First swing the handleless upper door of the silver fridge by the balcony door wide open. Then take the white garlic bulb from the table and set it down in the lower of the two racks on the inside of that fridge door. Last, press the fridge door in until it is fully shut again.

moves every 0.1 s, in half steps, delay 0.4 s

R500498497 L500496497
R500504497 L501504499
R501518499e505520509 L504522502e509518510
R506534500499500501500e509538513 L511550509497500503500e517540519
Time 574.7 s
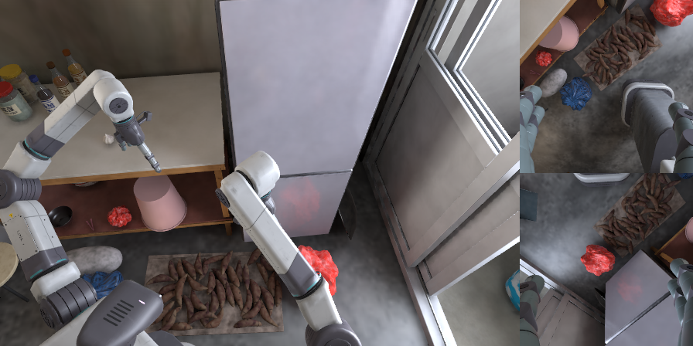C554 R504703353500600500422500563126t500425646i512574647m488574647e541686274 L413698408500600500578500437126t500575645i512426647m488426647e339682366

R507550502e515552516 L519580518494500505500e525558528
R505552503e518552514 L524596527493500507500e528562531
R501546499e516548512 L520588522493500507500e527560530
R497538494e515544514 L516580515494500505500e527558527
R497538494500500500500e513546515 L516582515494500505500e528562528
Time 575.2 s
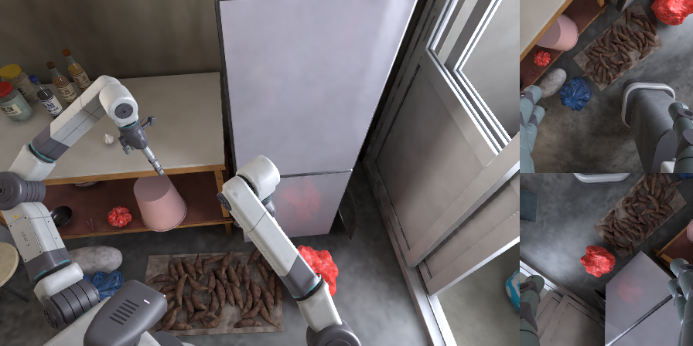C554 R505710354499600499422500563126t500425646i512574647m488574647e543692276 L415709410498600497578500437126t500575645i512426647m488426647e341689369

R499542496e515550516 L519590518493500507500e532568533
R501540499e515550516 L519588521491500505500e531566531
R500538497e513548515 L519592521493500507500e531568531
R500540494e516550515 L517600519493500507500e532572533
R499538493e515550514 L520602520491500508500e535576536
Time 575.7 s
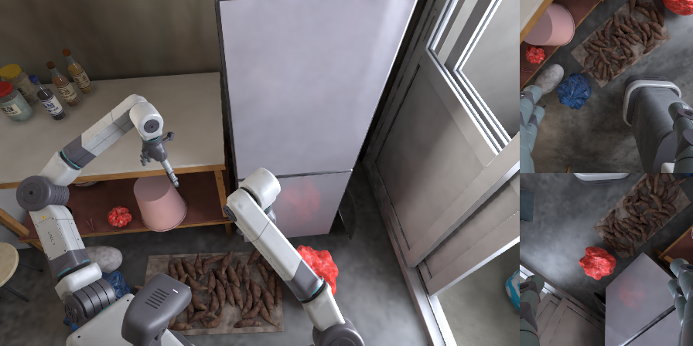C554 R505723354499600499422500563126t500425646i512574647m488574647e548705278 L420733416492599491578500437126t500575645i512426647m488426647e347706376

R496536493e513548515 L519600518491500508500e534576534
R496524493e509542516 L515582514494500505500e530570530
R495510491501500499500e505530512 L508554506496500504500e521554524
R493496490
hold
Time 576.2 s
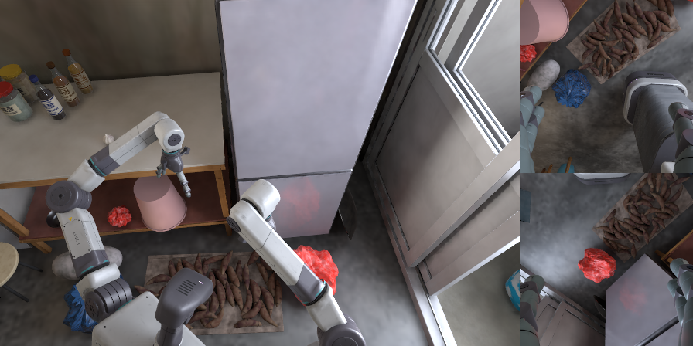C554 R505735354499600499422500563126t500425646i512574647m488574647e552717281 L425760422486597482578500437126t500575645i512426647m488426647e354725384

R498496491
L501504499
hold
R507500499503500500500 L504500502500500497500t500497500i500504500m500504500
R523490487510498499500e514488468 L503494500503504492500t500491500i500509500m500509500
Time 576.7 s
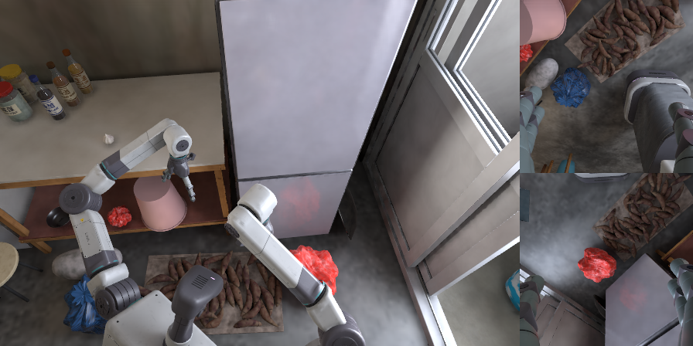C554 R504735352500600500422500563126t500425646i512574647m488574647e553719282 L425767423484597481578500437126t500575645i512426647m488426647e355732387

R547482474517496495500e530486441 L507488502508508485500t500488500i500512500m500512500e496520504
R576474462524496494500e548504425 L512484505510512478500t500489500i500511500m500511500e491528505
R592472455529494493500e557522420 L516484509513514472500t500492500i500511500m500511500e486530502
R602468452529494490500e554530414 L516486512514516468500t500494500i500511500m500511500e483530502
R599466449526494490500e545530419 L516484512514518468500t500495500i500504500m500504500e479534497
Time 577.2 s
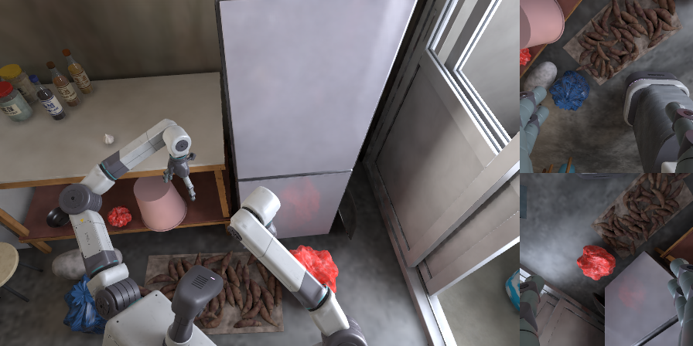C554 R507735352501600504422498562126t500425646i512574647m488574647e554718279 L426767424488598482577498436120t500569646i512432647m488432647e355733387

R596464449522494488500e537530424 L515484514514516468500t500494500i500504500m500504500e483534499
R598464447519494488500e531528424 L516482512514516468500t500497500i500500499m500500499e482536498
R596464446518496487500 L515482511514516468500t500495501i500508500m500508500e480534496
R597462443518496487500 L515482511516514467500t500501500i500502500m500502500e476530492
R595464444516496485500 L514482509516514467500t500498499e476530492
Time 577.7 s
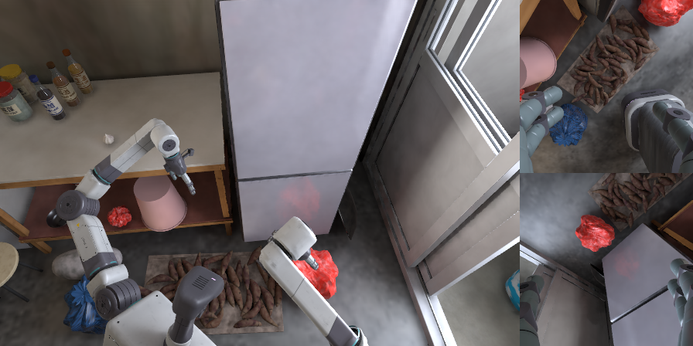C554 R534726340508595530418490556126t500425646i512574647m488574647e569723252 L431763428514599495564487424093t500556646i512446647m488446647e349743386

R592462450517494482500 L512482511513514467500t500487499i500509500m500509500
R590458460521492478500 L512482511513512467500t500498499i500499500m500499500
R582458469521490476500 L511482512516512467500t500495500i500504500m500504500
R564464478517492480500 L511480512516512464500t500505500i500495500m500495500
R542476487511496485500 L509480510516510464500
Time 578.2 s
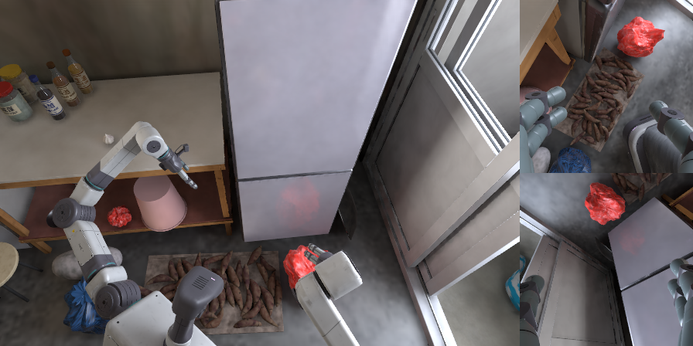C554 R559716327518587545414492550126t500425646i512574647m488574647e574730233 L436759432542590504548481414083t500551646i512451647m488451647e342751383

R519488494506498492500 L509482510515508465500
L511480509515508465500
L511476509516508464500
L512474508517506466500
L515474508517504466500
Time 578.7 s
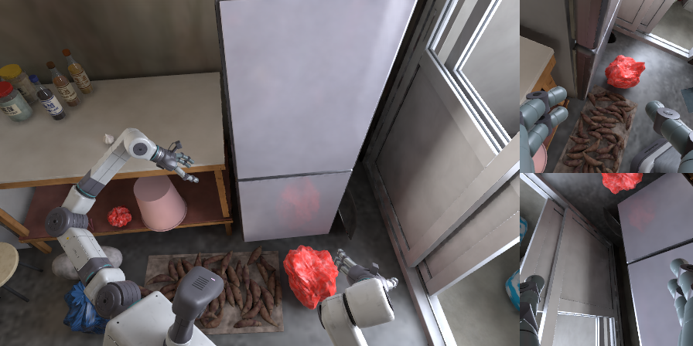C554 R574709323527578557410499544126t500425646i512574647m488574647e575734226 L439754435568573510534482408084t500551646i512450647m488450647e335757377

L521470508516504464500
R500498497 L525468510517502466500
L529464509517500466500
L534460507519498464500
L536458508519498464500
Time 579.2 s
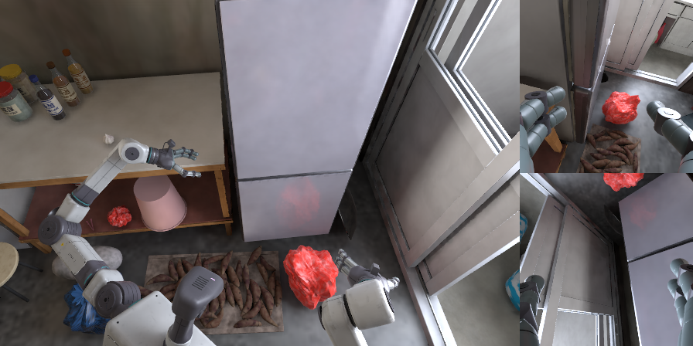C554 R574709323527577557410499544126t500425646i512574647m488574647e575734226 L443748438586549515525486404085t500551646i512450647m488450647e330760373

L539458508517496466500
L539460508517496468500
L531466505514496477500
L523476501509498484500
L511486501505498490500
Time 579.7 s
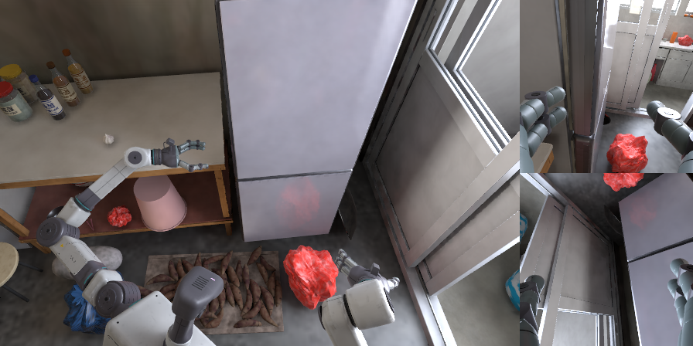C554 R574709323527577557410499544126t500425646i512574647m488574647e575734226 L452738441596518521522495403085t500551646i512450647m488450647e328762371

hold
hold
hold
hold
hold
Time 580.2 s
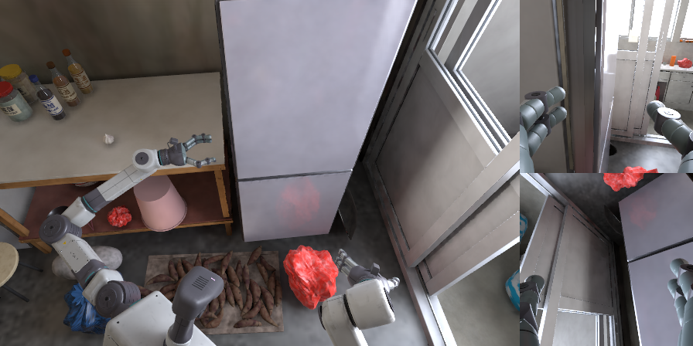C554 R574709323527577557410499544126t500425646i512574647m488574647e575734226 L458732443597501524524500403085t500551646i512450647m488450647e330762373

R499496496 L500492494
L499492493
hold
R500496497
hold
L503496500
L523490520
L547482546501498499500
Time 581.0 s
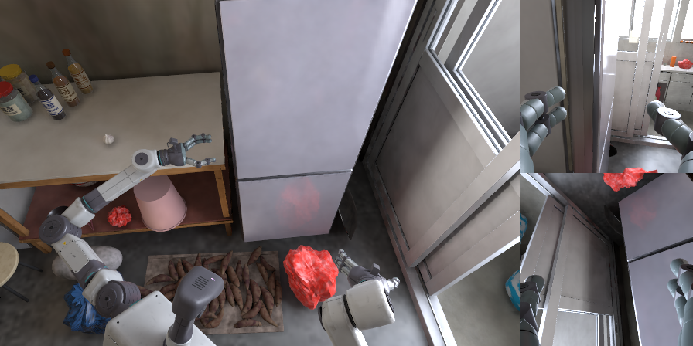C554 R574709322527577557410499544126t500425646i512574647m488574647e575734226 L458732442597501524524500403085t500551646i512450647m488450647e330762373

L564486550
L567492542e558472553
R499498496 L557494524
L541492509
L527496500
L521496500
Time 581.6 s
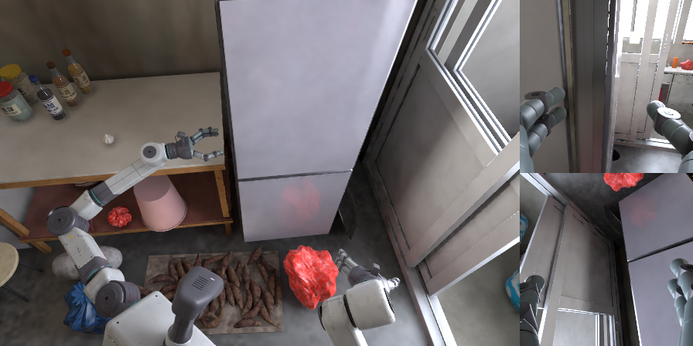C554 R574709323527577557410499544126t500425646i512574647m488574647e575734226 L468730451597500524524500403085t500551646i512450647m488450647e340757382

L516496499
R501498499 L516498499
L517498495
L518498490i500498500
L518498484i500497500m500497500
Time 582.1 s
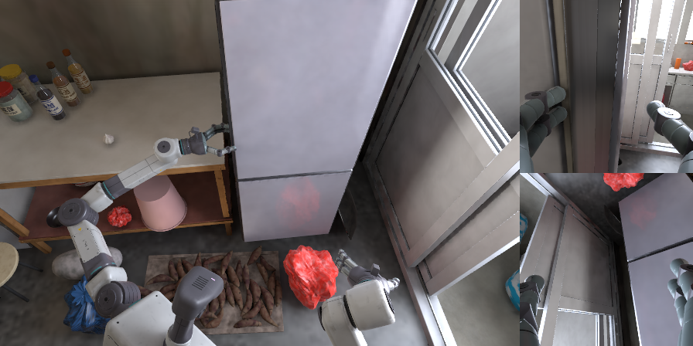C554 R574709322527577557410499544126t500425646i512574647m488574647e575734226 L476730454597500525525500403084t500551646i512451647m488451647e344755386

L518498478
L514498474
L510496469i500504501m500503501
L509496462499504501500m500507502
L508496452i500511502m500511502
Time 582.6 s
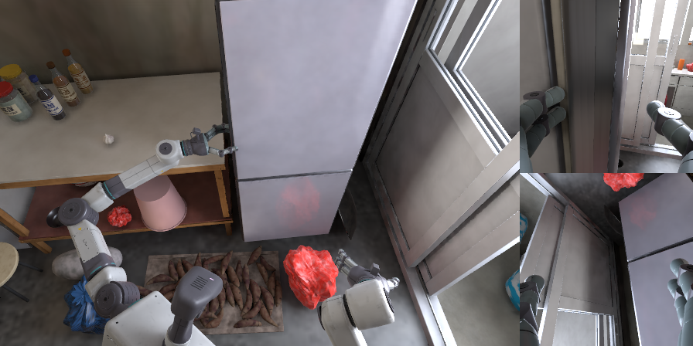C554 R574709323527577557410499544126t500425646i512574647m488574647e575734226 L477730453596500527527500404088t500551646i512447646m488447646e345755386

L509496441500502500500i500515502m500514502
L509496430500498500500i500518502m500518502
L511496428i500519502m500518502
L512496433499498501500i500515501m500515501
L512496457i500509500m500509500
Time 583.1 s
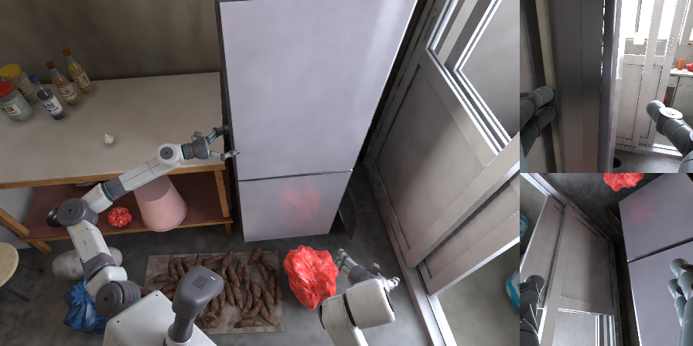C554 R574709323527577557410499544126t500425646i512574647m488574647e575734226 L478730448596500527527500404096t500551646i512438645m488438646e342755384

L510496478
Li500500501m500501500
Li500498501m500498501
Li500496501m500496501
Li500495500m500495500
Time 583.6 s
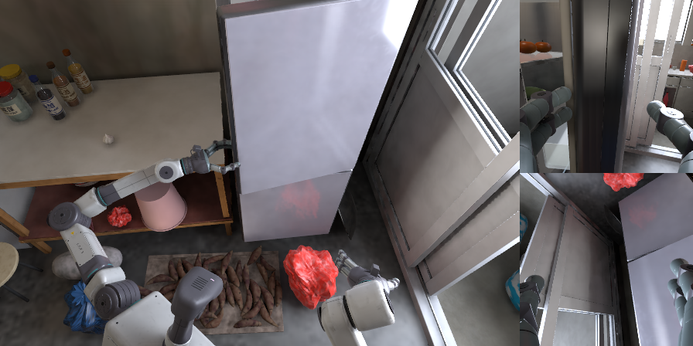C554 R574709322527577557410499544126t500425646i512574647m488574647e575734226 L479730435595500531531500405077t500552646i512458647m488457647e339754381

Li500494500m500494500
Li500495500m500495500
Li500496500m500496500
L499496496i500497500m500497500
L484496501
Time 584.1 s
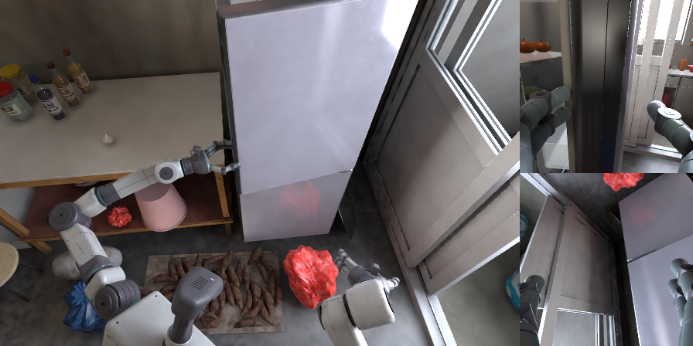C554 R574709323527577557410499544126t500425646i512574647m488574647e575734226 L479730435595500531531500405082t500552646i512453647m488453647e339754381

L480496510
L493494525i500501500m500501500
R499496496 L514494528i500501500m500501500
L533496519
L541496506
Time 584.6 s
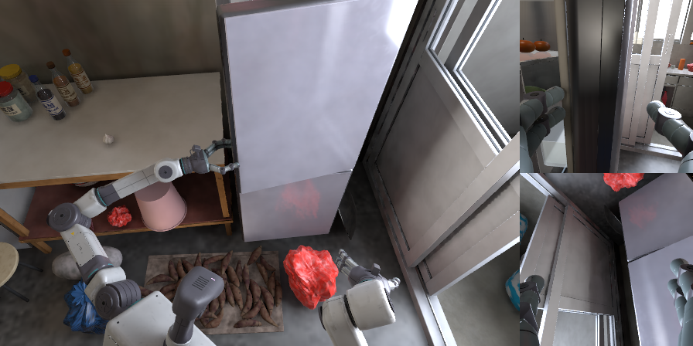C554 R574709322527577557410499544126t500425646i512574647m488574647e575734226 L477730436595500530530500405086t500552646i512448647m488448647e338756381

L543496491
L537496475501502499500
L529496458501508499500
R499498499 L521500443501512499500
R499498499 L518502427502516496500
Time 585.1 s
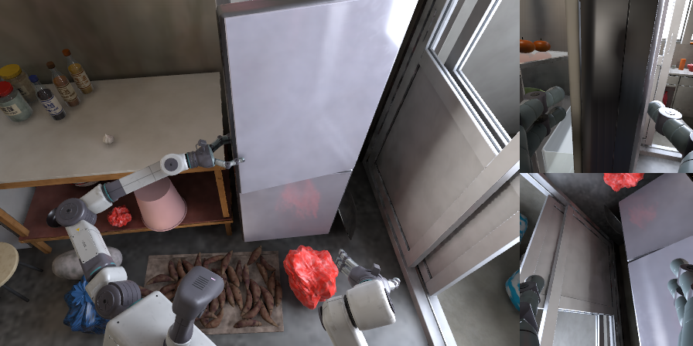C554 R574709322527577557410499544126t500425646i512574647m488574647e575734226 L484730441596501530530500404086t500551646i512449647m488449647e343753385

L514502420502516496500i500503500m500503500
L515504414502514496500i500503500m500503500
L519502405502512496500
L527506398500512497500
L534504394500514497500
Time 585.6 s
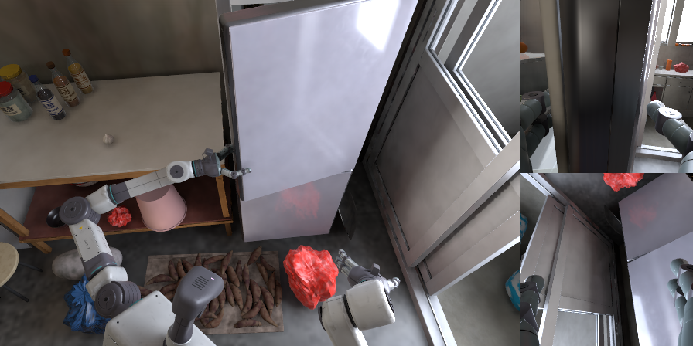C554 R574709322527577557410499544126t500425646i512574647m488574647e575734226 L491731426598498520520500402086t500551646i512448646m488448647e345755386

L544508393500516500500
R500498497 L549510399500518503500i500502501m500503501
L558506403500518503500m500501501
L563510409498518504500m500501500
L569510412500518506500i500500499m500501500
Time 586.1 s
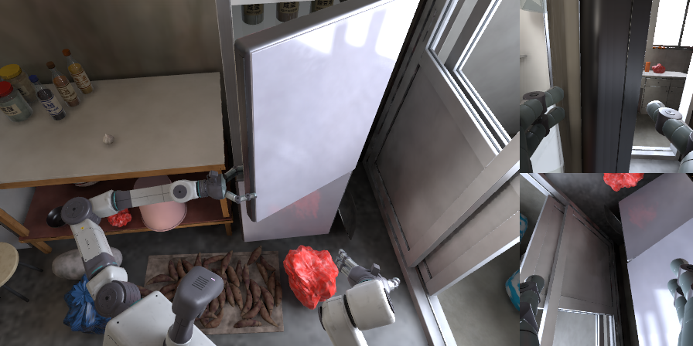C554 R574709322527577557410499544126t500425646i512574647m488574647e575734226 L499734401600495508508500400085t500551646i512449646m488449646e348755388

L573510413501518504500i500500499
L574510418501518504500
L577510421500518506500
L576510429501516507500
L571510439501512507500
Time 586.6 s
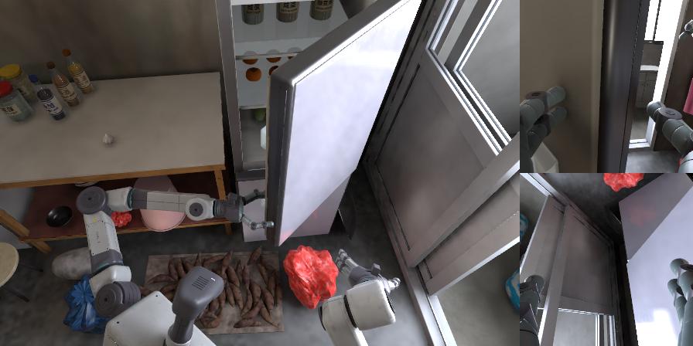C554 R574709322527577557410499544126t500425646i512574647m488574647e575734226 L516737377600499492492500400085t500552646i512450646m488450647e364747395

L568508447503510506500
L559506458503510506500i500500501m500500499
L553504466501508504500m500499500
L547504471501506504500m500499500
L541504474501506504500
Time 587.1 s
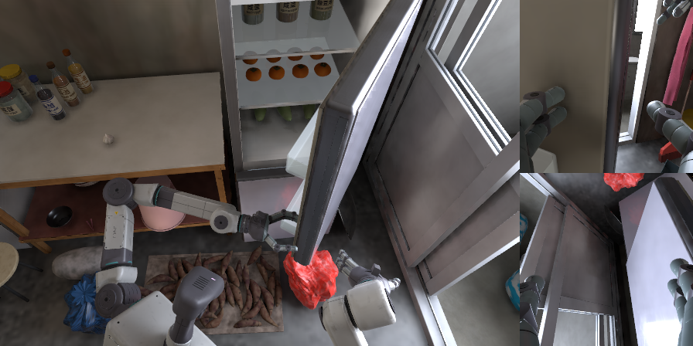C554 R574709322527577557410499544126t500425646i512574647m488574647e575734226 L536741360598505479479500402085t500552646i512449646m488450647e388741399

L537502478501504504500
L532502482501504504500
L526500484
L522500486501502501500
L521500487501502501500
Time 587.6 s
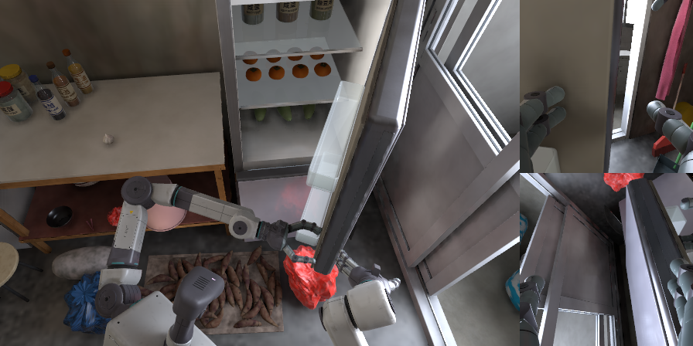C554 R574709322527577557410499544126t500425646i512574647m488574647e575734226 L548743353596510473473500404086t500552646i512449647m488449647e402738398

L516500488501504501500
L512500489
L504498496
hold
hold
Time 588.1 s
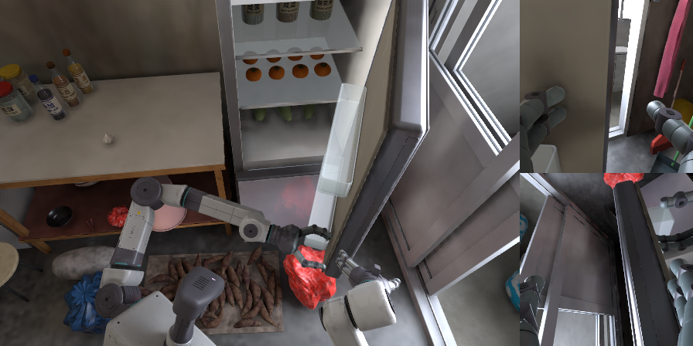C554 R574709322527577557410499544126t500425646i512574647m488574647e575734226 L555744349595512471471501404086t500552646i512449647m488449647e410738397

hold
hold
hold
L496496501
L494496503
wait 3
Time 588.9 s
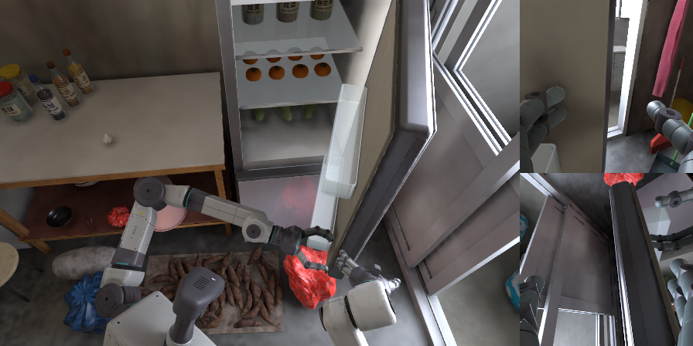C554 R574709322527577557410499544126t500425646i512574647m488574647e575734226 L556744349595512470470501405086t500552646i512449647m488449647e411738397

L474494510501500504500t500496500i500504500m500504500
L449492521503502506500t500495500m500505500
L422488535502502509500i500504500m500505500e424496509
L408494547502502511500i500504500m500505500e408492505
Re499496501 L402492558504500513500i500504500m500505500
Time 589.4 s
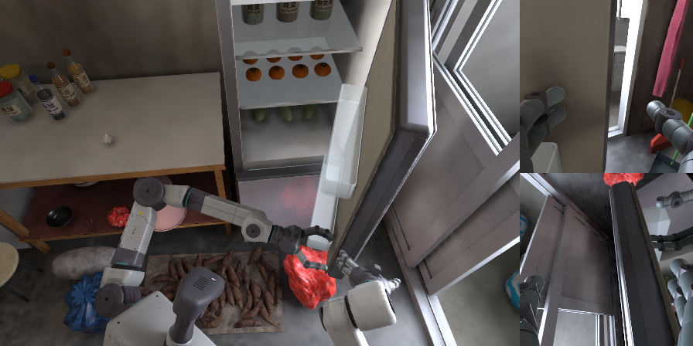C554 R575709322527577557410499544126t500425646i512574647m488574647e575734226 L554744350595513470470500405085t500551646i512450647m488450647e409737397

R494496503 L407496564504498513500t500499500i500504500
R485492519503496495500 L410494570504494513500t500498500i500503500
R474490542506492489500 L410496573502492514500t500497500
R467486565511488482500 L412496573503492516500t500498500i500502500m500503500e421516487
R469484582513486478500 L414498575503492516500t500489499i500510499m500510499e430532491
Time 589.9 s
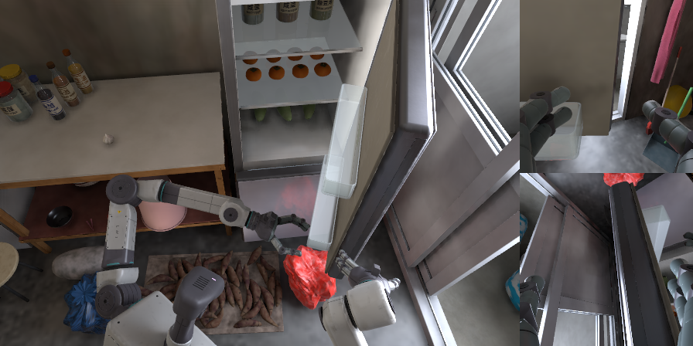C554 R574709322527577557410499544126t500425646i512574647m488574647e574734225 L532743362593523471470500405074t500547646i512456647m488457647e384734397

R487486584511486477500 L415500573503490516500t500498500i500502500m500502500e437542492
R507490577511486477500 L414498572502488514500i500499500m500498500e441548491
R525492558513486478500 L413496570502486514500t500504500e446538484
R537494542510488481500 L413498570502486517500m500496500e451534485
R553494520508490482500 L413496568502486517500e456530483
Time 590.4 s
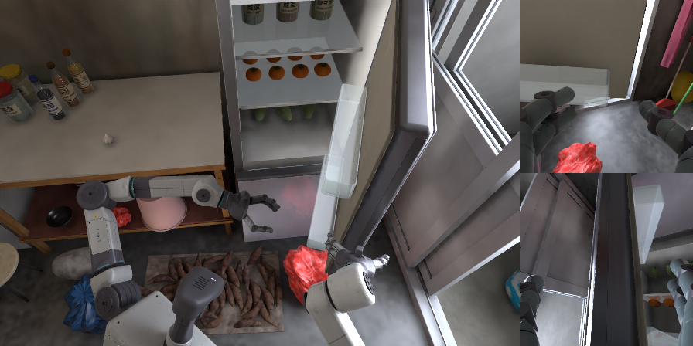C554 R568706337531569565407508536126t500425646i512574647m488574647e574732232 L511743380592533478477499403061t500540645i512462647m488463646e366737393

R561494502505488482500 L413498568501484516500
R575496481502488485500 L411498566501484516500
R588498469501488486500 L410498565501482516500
R604506472501486489500 L410500565501482516500
R609508480502482490500i500498501e507524478 L410500562499482514500
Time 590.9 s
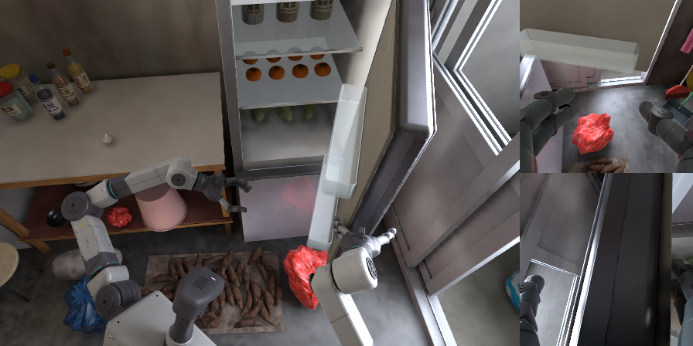C554 R579704350535557575406524525126t500425646i512575646m488575646e576735236 L486744401588547491491498400068t500543645i512459647m488458646e348749387

R612512490503480495500e505518490 L407498562499482514500
R609518502504482496500e504516502 L408498559499482514500
R604524508506482500500 L408500559499480514500
R600526510507484502500 L405500561496480514500
R593524511510484502500 L402498558498480513500
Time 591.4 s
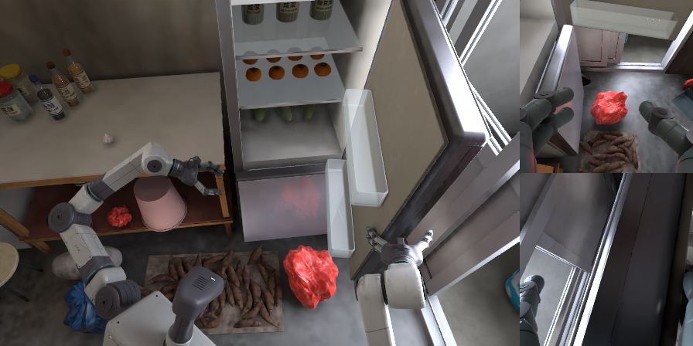C554 R602706345530553579406533514126t500425646i512575646m488574646e577741230 L464745417582556504506497400068t500543645i512459647m488458646e339753381

R583526512510484502500 L402500556498478513500
R570526509508484500500 L402500553498478513500
R560528510508486500500 L401498554496478514500
R549526510510488499500 L402500553497478511500
R542526508511488501500 L404500549497476511500
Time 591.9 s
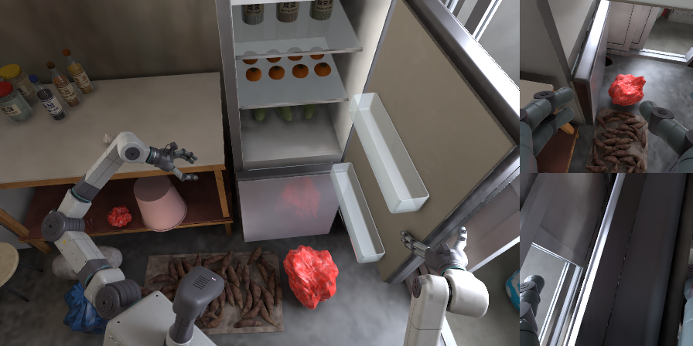C554 R628713348516549586405531500126t500425646i512574647m488574647e578744233 L439746433574565516524497403068t500543645i512459647m488458646e333758376

R535524506510488502500 L400502550497476511500
R528520504508490500500 L401500548495476510500
R524518506507492499500 L400502547497476508500
R521516503507494502500 L398502545497476508500
R518514502507494502500 L398502545497474508500
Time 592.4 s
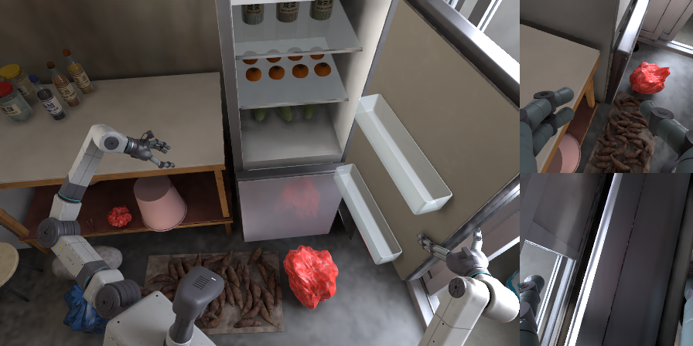C554 R642720352504542591405530491126t500425646i512574647m488574647e578746242 L413747447562573528544497410068t500543645i512459647m488458646e329760372

R514512501506496500500 L400502544497474508500
R506506500 L399504543497474508500
L399506543495474507500
R497498497 L396506543497472505500
L399508540497472505500
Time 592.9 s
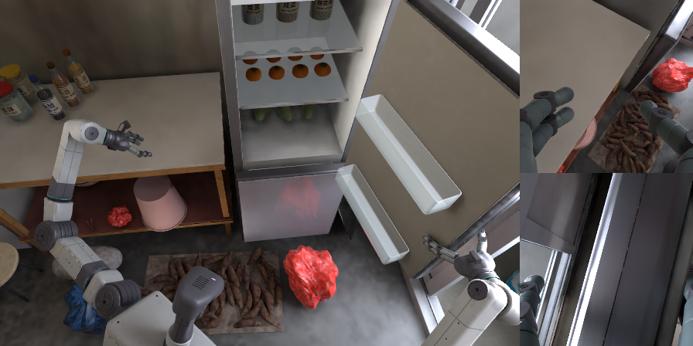C554 R648725353498536593406530486126t500425646i512574647m488574647e578746248 L386748460550578537562497422068t500543645i512459647m488458646e328761370

L397512541497472505500
L400514541497472505500
L401520543497470505500
L406526544497470505500
L417536548497472505500
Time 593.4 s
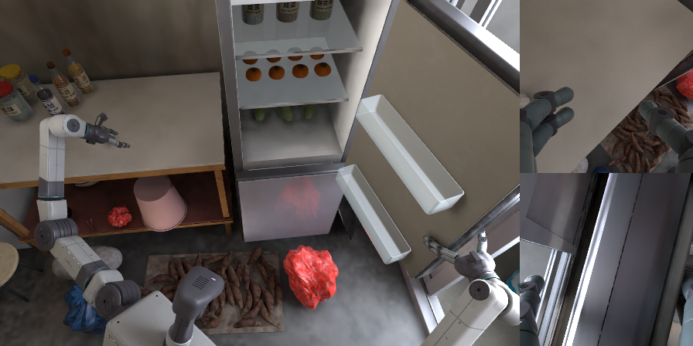C554 R648726354498536593406530486126t500425646i512574647m488574647e577747249 L356752472535582545580498441068t500543645i512459647m488458646e328759371

L431544549497474505500
R500498497 L450538540497478505500
L467526527498484504500
L485512513
L494502503501496501500
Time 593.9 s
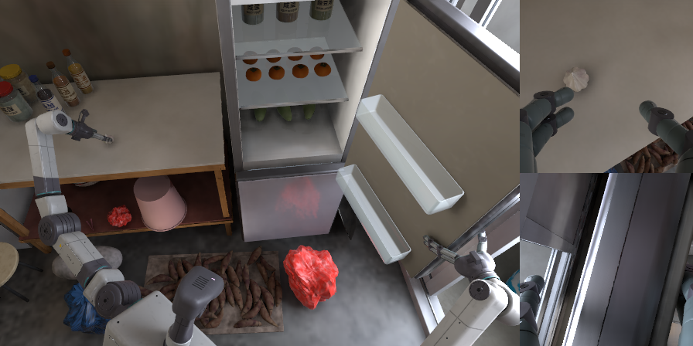C554 R648726354498536593406530486126t500425646i512574647m488574647e577747249 L332761485520585548593499463068t500543645i512459647m488458646e332756375

hold
hold
hold
hold
L503494497
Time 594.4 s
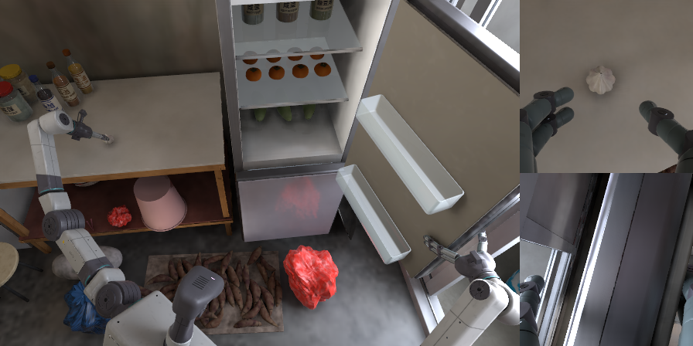C554 R648725354498536593406530486126t500425646i512574647m488574647e577746249 L328766489515586548595500470068t500543645i512459647m488458646e334755377

R496498496 L504494496
L504494496
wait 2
L501506513499496499500t500496500i500503500m500504500
L503518530497492500500m500503500
L505530541497488500500t500498500i500502500m500502500
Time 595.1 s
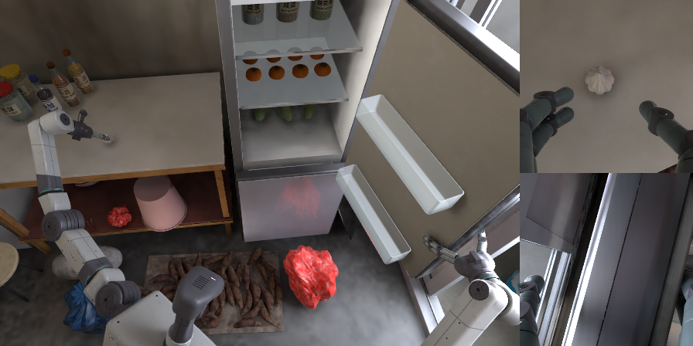C554 R648726354498536593406530486126t500425646i512574647m488574647e578747249 L328765489515586548595500470068t500543645i512459647m488458646e334755376

L505536541499488501500t500497500i500502500m500502500
L504540531499492501500t500492499i500506499m500507499
L503540521t500497500i500502500m500502500
L502536511501498501500t500501500i500499500
L503532506i500498501
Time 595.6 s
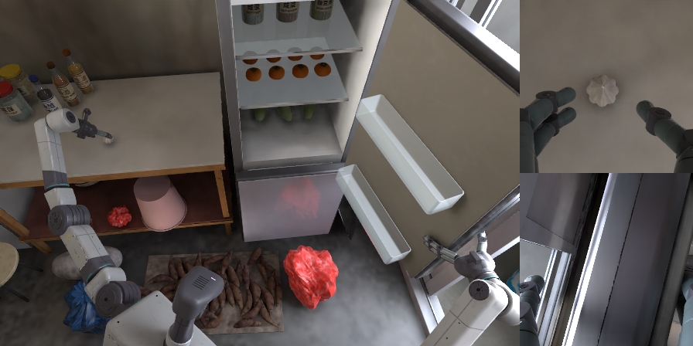C554 R648726354498536593406530486126t500425646i512574647m488574647e577747249 L329772497512587547597499477063t500540645i512461647m488461646e340753382

L501526501i500499500m500498500
L501518499
L501508499
hold
hold
